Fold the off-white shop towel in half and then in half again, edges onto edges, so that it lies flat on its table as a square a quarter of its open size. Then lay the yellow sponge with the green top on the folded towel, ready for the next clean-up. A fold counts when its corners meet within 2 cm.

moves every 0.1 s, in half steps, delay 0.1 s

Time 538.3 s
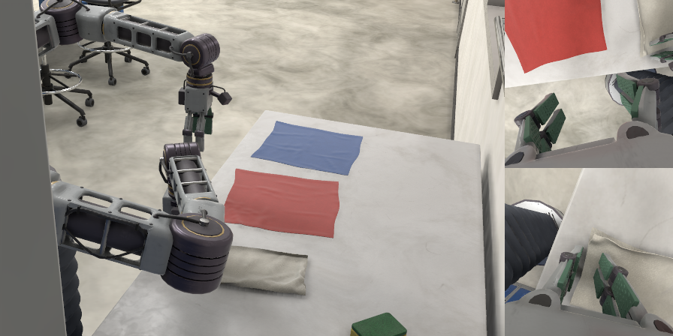C527 R471714568503600500599497489030e483648468 L473672628500600500487500401096e381611669

R504504498
R501504497501500502490
R501506497500500500500
R501504497498500501495
R503504496
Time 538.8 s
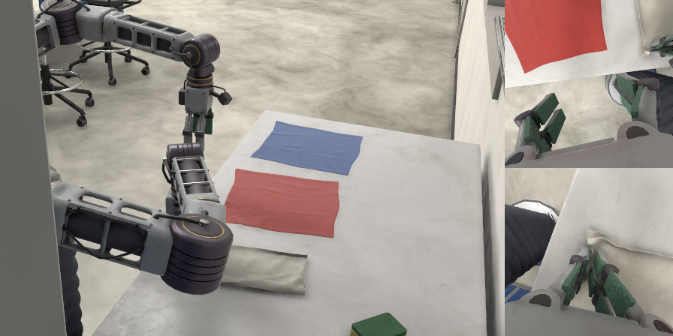C527 R472714568503600500599497489011e483648468 L473672628500600500487500401096e381611669

R504504498
R504506498
R503506496
R501506497500500500500
hold
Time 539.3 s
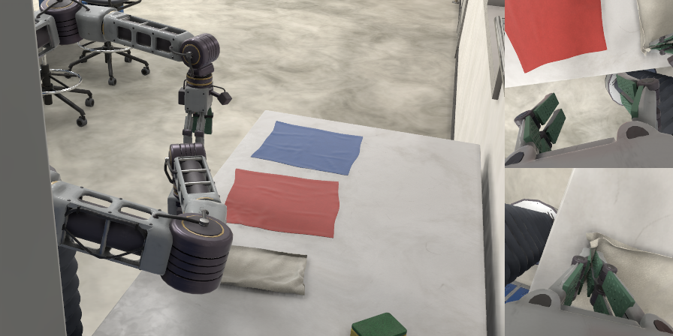C527 R473714568502600499599498489007e483648468 L473672628500600500487500401096e381611669

hold
R504486498
R509474496501500502500
R514462498501500502495
R512456497499500503500
R512454497499500503500
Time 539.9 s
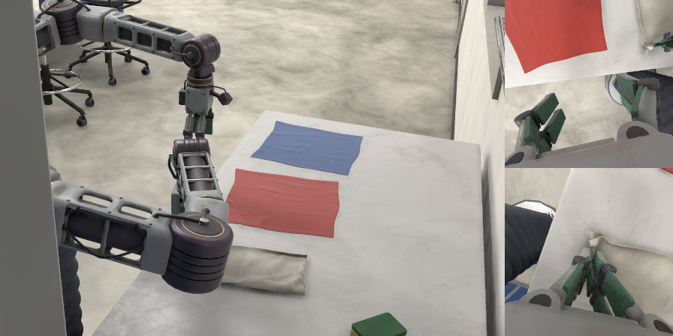C527 R475710567501600500599499489005e483647467 L473672628500600500487500401096e381611669

R508462498
R504476498
R500490500
hold
hold
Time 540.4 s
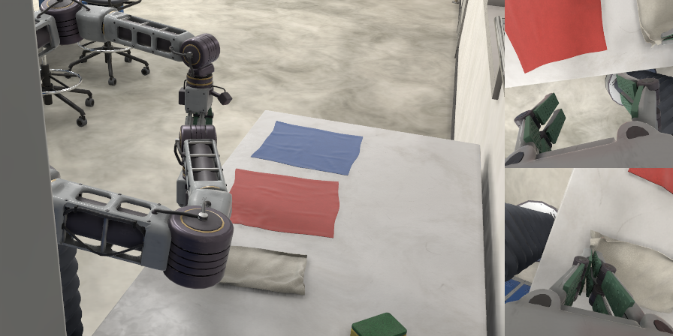C527 R478703567500600500599500489004e483644467 L473672628500600500487500401096e381611670

hold
hold
R511482495502500508500
R527466492502500514500
R543452489503500521500
R553450486503500521500
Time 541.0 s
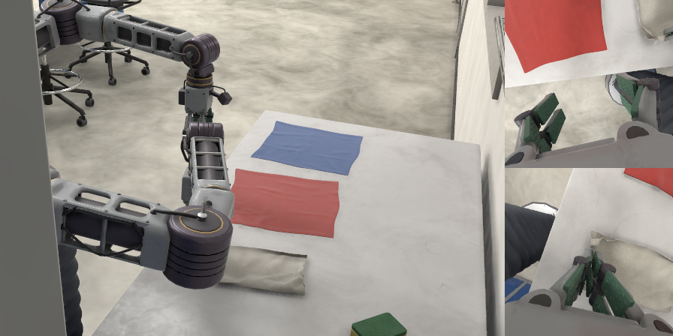C527 R480700566495600500599505489004e483643465 L473672628500600500487500401096e381611670

R568446484502500523500
R575450485503500525500
R584460485503500525500
R587474483503498525500
R587494483502498523500
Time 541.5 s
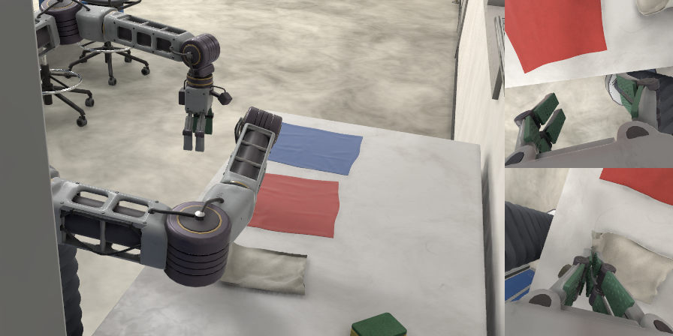C527 R499688562473596503596527490004e483641464 L473672628500600500487500401096e381611670

R586510482501498522500
R580526482501498517500
R575534485501498513500
R565542487500498509500
R552544489500496504500
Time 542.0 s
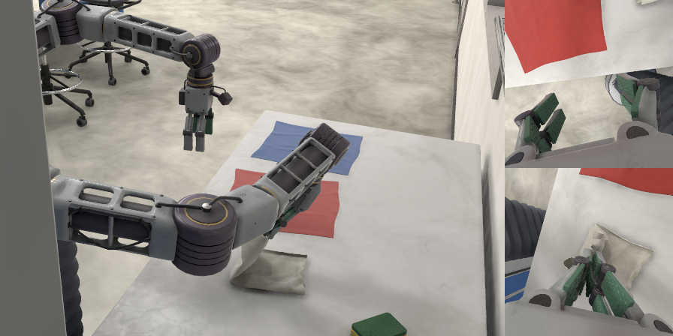C527 R521691558455589505589545492004e484643475 L473672628500600500487500401096e381611670

R542546491
R532542494500498500500
R526542494
R520544495
R515540495499498498500
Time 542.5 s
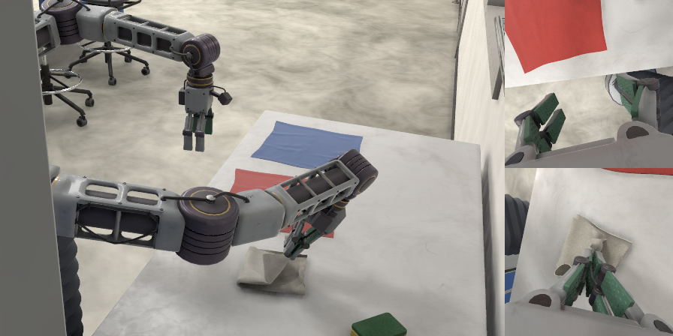C527 R533703556451587504587549494004e484646486 L473672628500600500487500401096e381611670

R514532496
R506516499
hold
hold
hold
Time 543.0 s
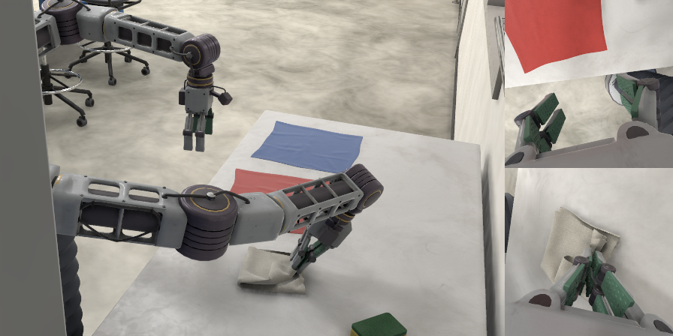C527 R536710555452587503587549495004e484648492 L473672628500600500487500401096e381611670

hold
hold
R495498498
hold
hold
hold
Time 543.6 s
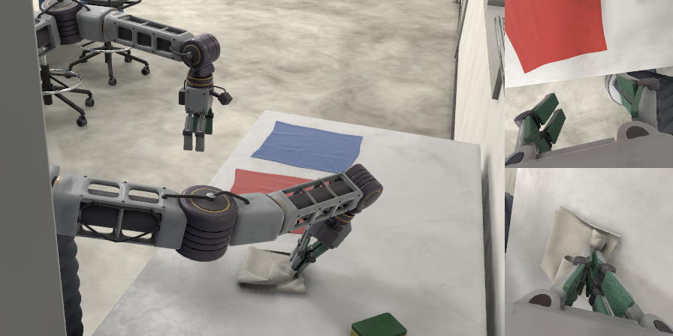C527 R536710555452588503587548495004e484648491 L473672628500600500487500401096e381611670

R496496500500500500512
hold
hold
hold
hold
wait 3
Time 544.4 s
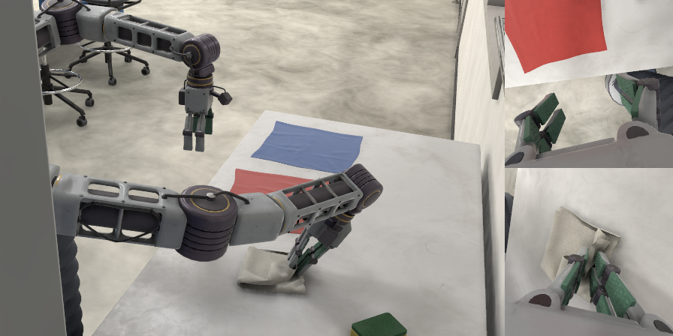C527 R536710555452587503587548495015e484648491 L473672628500600500487500401096e381611670

R495496498498500496500
R497498499498500486500
R501498497498502472500
R503498496497504466503
R503498496498504463504
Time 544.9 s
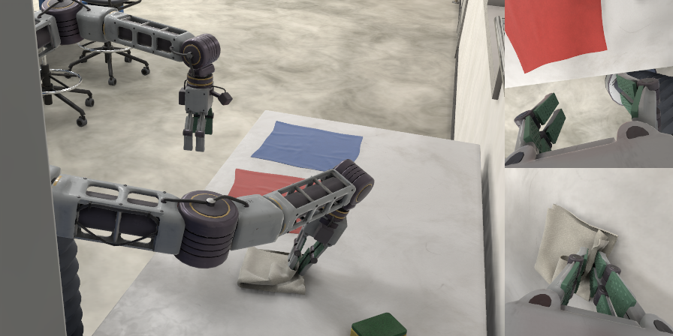C527 R537711555464593502593536493016e484648485 L473672628500600500487500401096e381611670

R506498499498504457500
R509498500496504453500
R513498500497502460500
R519498498498502472500
R525498497499502483500
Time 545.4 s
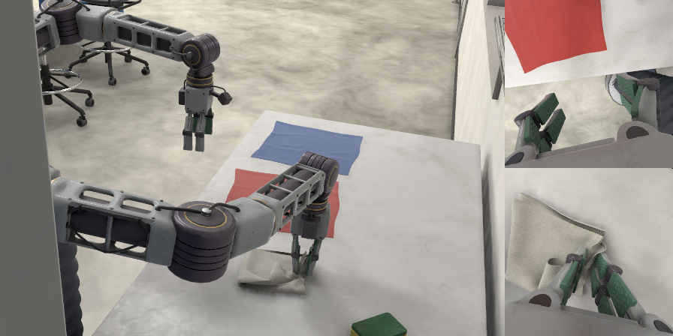C527 R540711555499600500600501490020e484645471 L473672628500600500487500401096e381611670

R525498497499502487508
R517484499500500491500e501490506
R505468497500500496519e502484504
R499444498e504476505
R493432499499500498518
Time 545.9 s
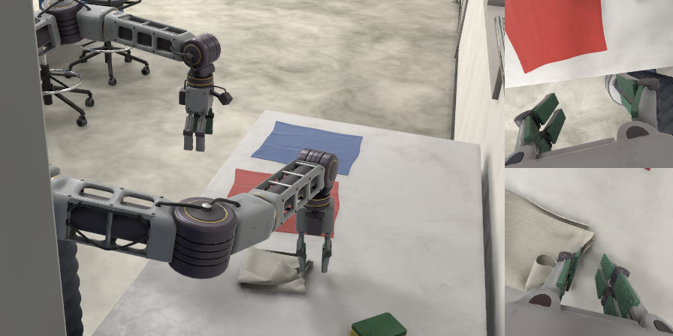C527 R545707554508600499599492489039e484642470 L473672628500600500487500401096e381611670

R479424503500500500500
R463426506500500504517
R442442509500500509500
R428458512501500511508
R430472511500500509500
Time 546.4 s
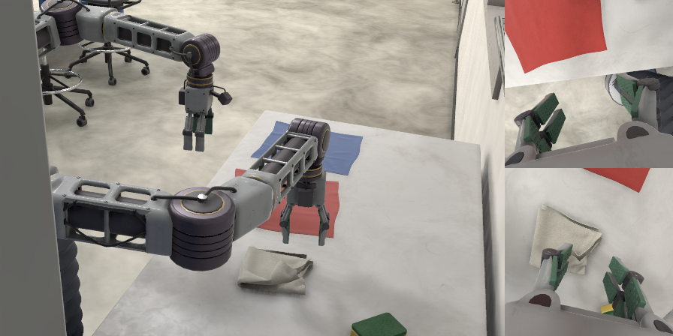C527 R536691555505600499599495489068e484636468 L473672628500600500487500401096e381611669

R442480509501500506500
R465488505501500506500
hold
hold
hold
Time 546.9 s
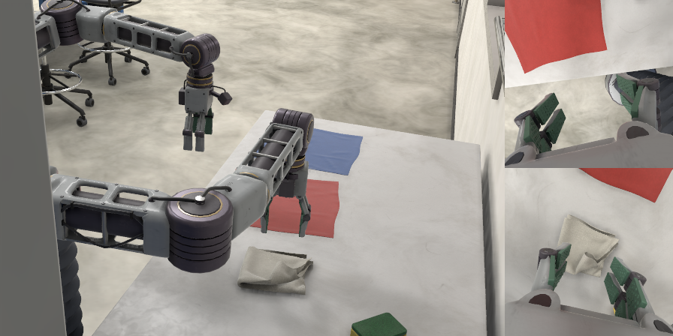C527 R527688557500600500599500489070e484635465 L473672628500600500487500401096e381611669

hold
R481508498500522500481
R468518493499544498462
R461524492499554498500
R463524491500556500460
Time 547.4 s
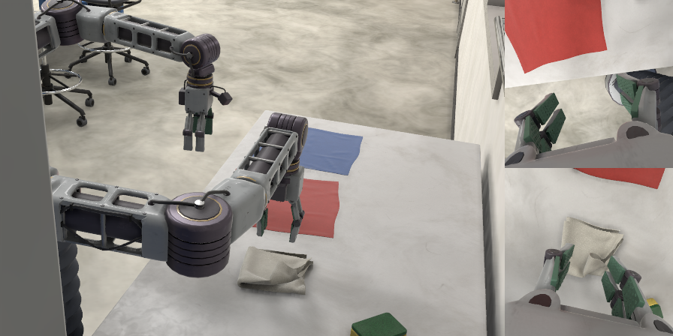C527 R523690556500600499595499469052e483636464 L473672628500600500487500401096e381611669

R463528491500556500471
R465532492500550500485
R473540495500536500500
R486546498500520500500
R493550499
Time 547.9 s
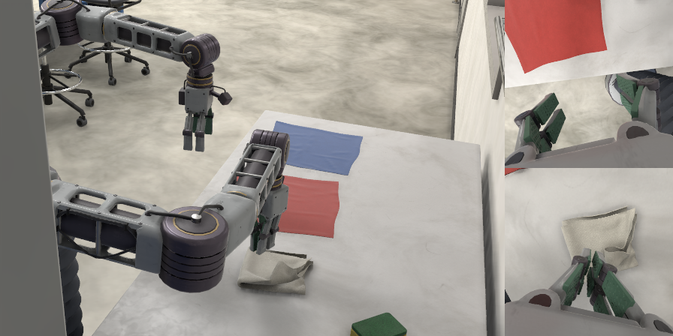C527 R515700555501600500575499433007e482640459 L473672628500600500487500401096e381611669

R499548498
R508534489
R516518482500500500503
R522506476500502500503
R524500476
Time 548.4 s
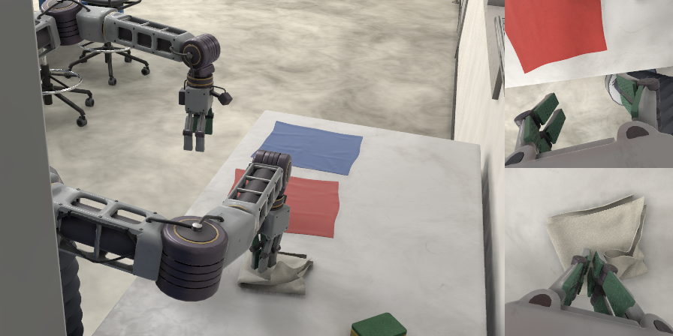C527 R518710552500600499574500432009e481644458 L473672628500600500487500401096e381611669

R524496476
R524496476
R524496476
R524496476
R525496477502500499503e499494498
